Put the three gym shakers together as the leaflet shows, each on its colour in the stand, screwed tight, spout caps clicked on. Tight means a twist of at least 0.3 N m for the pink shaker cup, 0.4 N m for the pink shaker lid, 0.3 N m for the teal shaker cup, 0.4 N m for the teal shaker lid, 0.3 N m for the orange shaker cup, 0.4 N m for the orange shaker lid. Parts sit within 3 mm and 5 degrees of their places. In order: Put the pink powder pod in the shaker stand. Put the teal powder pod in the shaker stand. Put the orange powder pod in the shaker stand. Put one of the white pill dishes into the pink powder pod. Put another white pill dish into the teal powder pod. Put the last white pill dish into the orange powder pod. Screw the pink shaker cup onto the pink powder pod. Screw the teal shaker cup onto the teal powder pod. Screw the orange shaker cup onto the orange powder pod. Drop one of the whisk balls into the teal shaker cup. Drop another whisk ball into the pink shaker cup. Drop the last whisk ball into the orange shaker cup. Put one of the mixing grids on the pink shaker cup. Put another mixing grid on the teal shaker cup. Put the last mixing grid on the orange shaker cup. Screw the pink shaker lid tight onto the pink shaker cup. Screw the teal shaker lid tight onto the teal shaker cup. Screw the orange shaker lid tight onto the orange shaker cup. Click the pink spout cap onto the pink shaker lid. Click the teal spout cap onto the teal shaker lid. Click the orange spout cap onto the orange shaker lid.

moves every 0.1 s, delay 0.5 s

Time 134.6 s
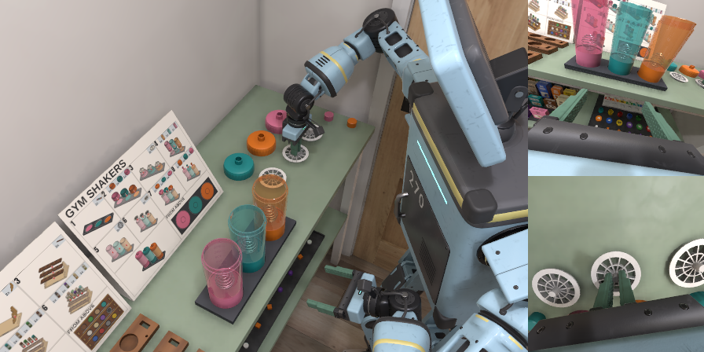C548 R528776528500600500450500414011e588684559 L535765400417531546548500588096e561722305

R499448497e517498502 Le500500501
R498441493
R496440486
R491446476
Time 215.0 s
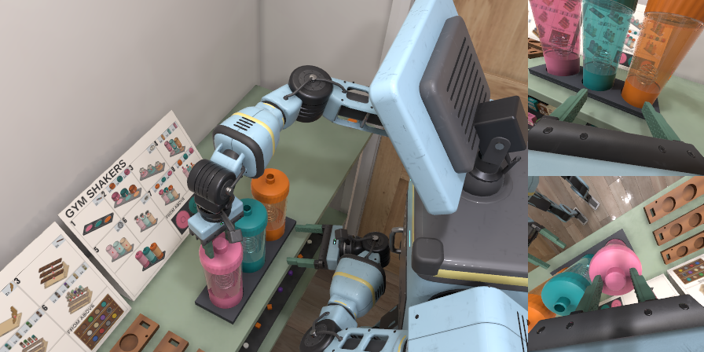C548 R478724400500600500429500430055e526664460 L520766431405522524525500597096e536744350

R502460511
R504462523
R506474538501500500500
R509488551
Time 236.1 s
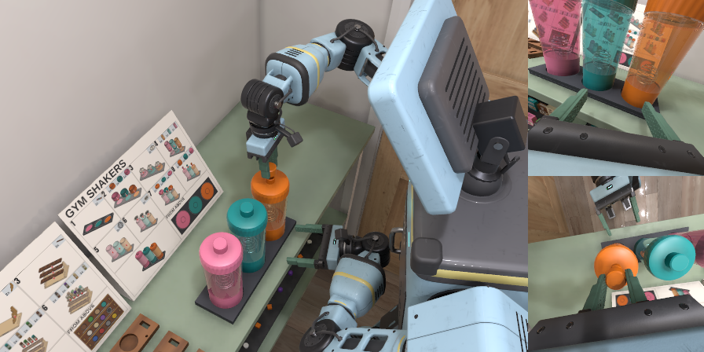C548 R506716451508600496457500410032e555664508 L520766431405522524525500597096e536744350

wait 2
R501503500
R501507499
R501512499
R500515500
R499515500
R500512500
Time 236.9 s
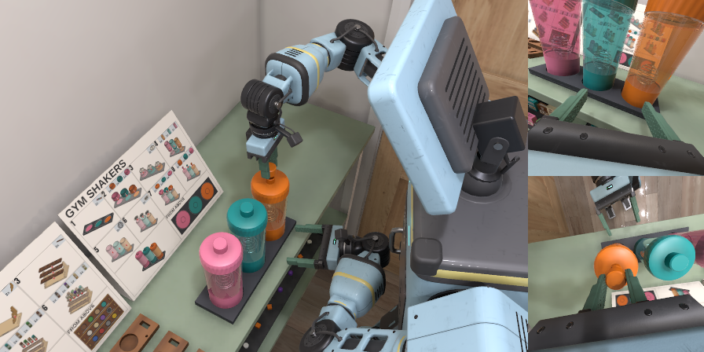C548 R506716451508600496457500410032e555664508 L520766431406522524525500597096e536744350

R500510500e500501500
R500508500
R500509500
hold
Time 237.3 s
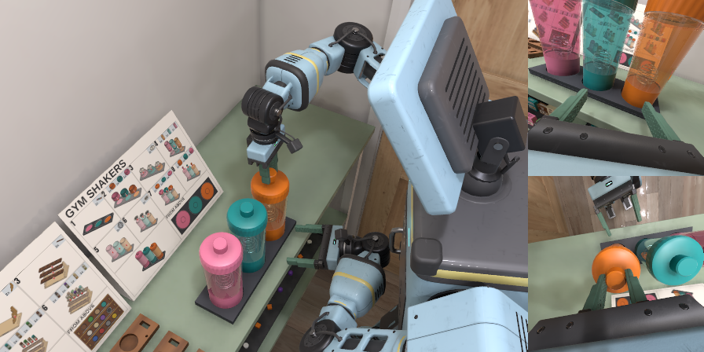C548 R506722451508600496457500410032e555666508 L520766431406522524525500597096e536744350

hold
hold
R499500500
hold
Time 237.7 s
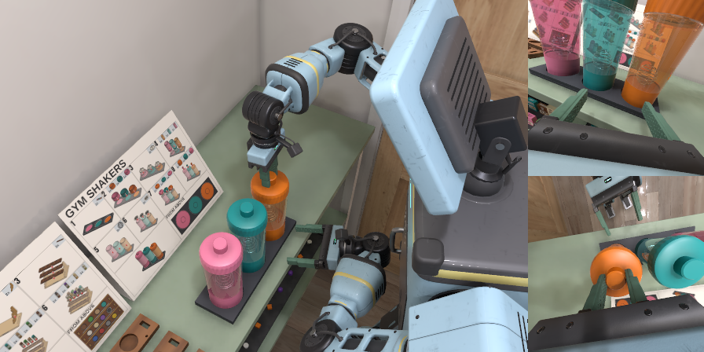C548 R506724451507600496457500410032e555666508 L521766431406522524525500597096e536744350

hold
R500501500
R500500500
hold
hold
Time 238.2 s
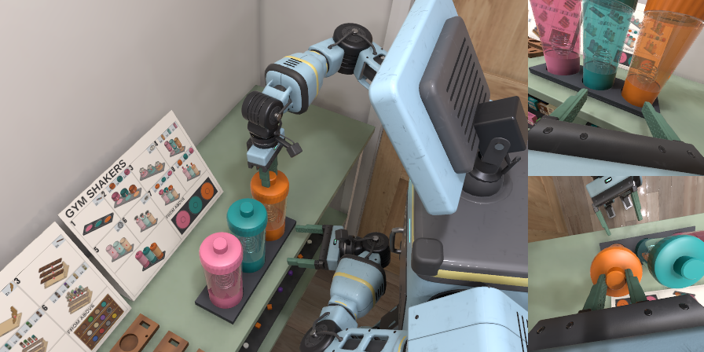C548 R506724451508600496457500410032e555666508 L520766431406523524525500597096e536744350

hold
R500500500500500500528
hold
hold
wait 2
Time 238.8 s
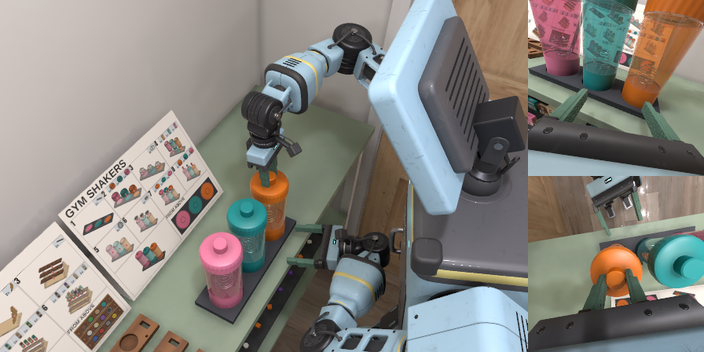C548 R506724451508600496457500410032e555666508 L520766431405522524525500597096e536744350

R500496500
R501489500
R506479500
R512469499
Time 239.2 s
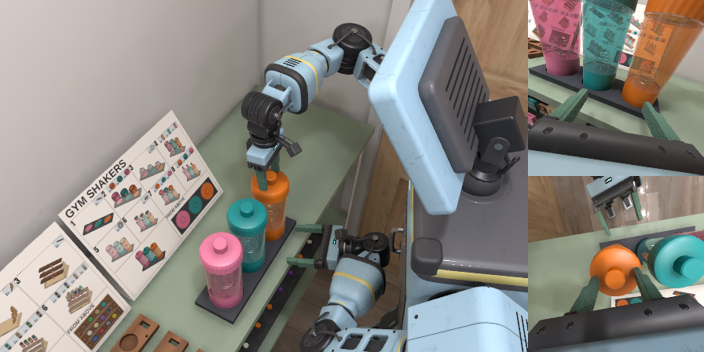C548 R506724451508600496457500410060e555666508 L520765431405522524525500597096e536744350

R524466498
R537469497
R538476498
R531484498
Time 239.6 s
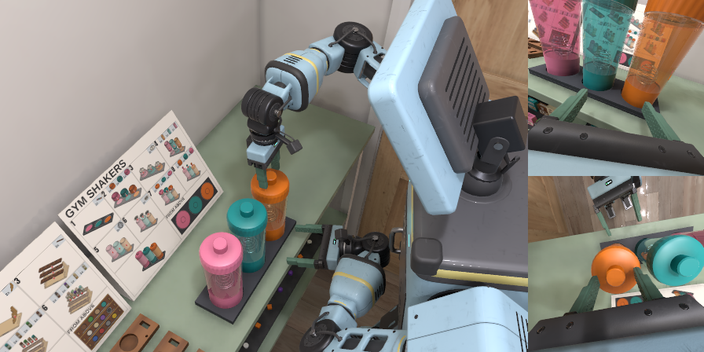C548 R506721451508600496457500410060e555665508 L520766431405522524525500597096e536744350

R518492499
R507497499
hold
hold
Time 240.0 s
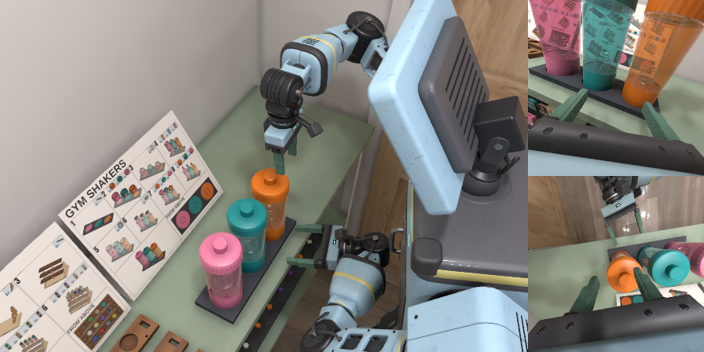C548 R518707450507600496457500410060e561660511 L520766431405522524525500597096e536744350

hold
hold
hold
hold
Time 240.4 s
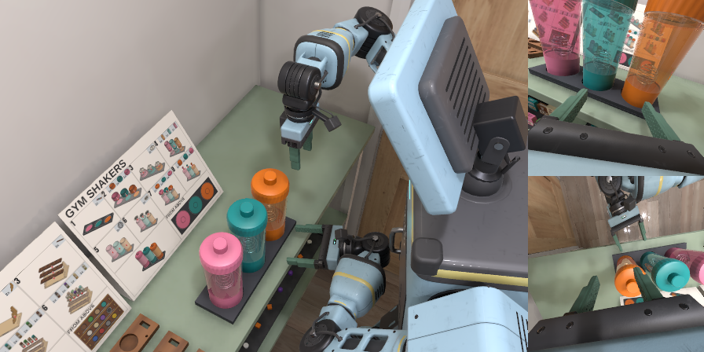C548 R525704449508600496457500410060e565658513 L520766431406522524525500597096e536744350

hold
hold
hold
hold
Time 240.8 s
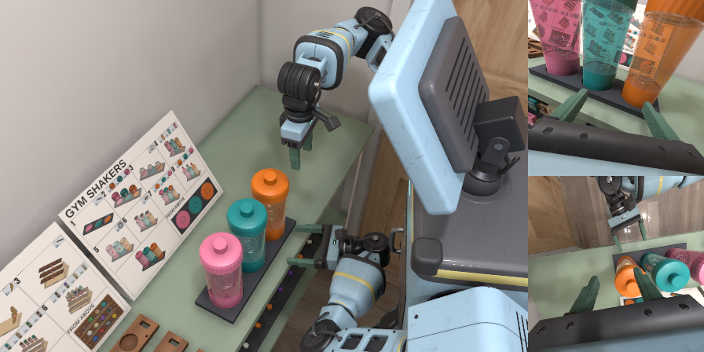C548 R525704449508600496457500410060e565658513 L520766431405522524525500597096e536744350

hold
hold
hold
hold
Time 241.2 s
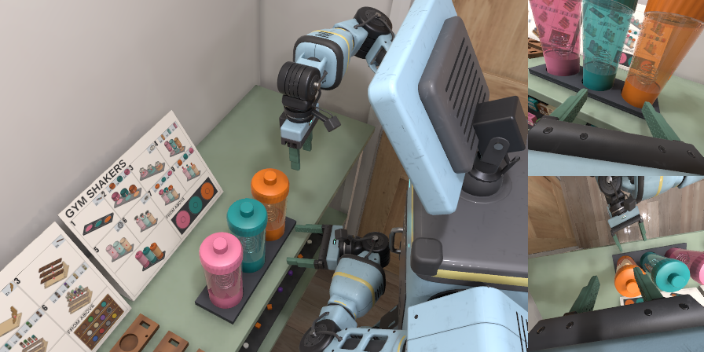C548 R524704449508600496457500410060e565658513 L520766431406522524525500597096e536744350

done
